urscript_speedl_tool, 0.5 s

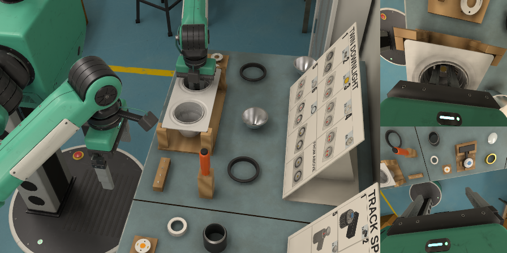R -194 750 598, 0 100 0, -19 0 -98, 110. L -41 1028 1073, 0 100 0, 98 0 -20, 18. Base. Camera 1868, -5 74 67, 100 6 0

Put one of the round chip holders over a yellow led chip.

speedl(in_tool([0.000, 0.000, 0.000, 0.00, 0.00, 0.00]), a=5) # right
rq_move(0) # right
speedl(in_tool([-0.001, 0.000, -0.007, 0.00, 0.00, 0.00]), a=5) # left
rq_move(178) # left
set_base([0.000, 0.000, 0.000])
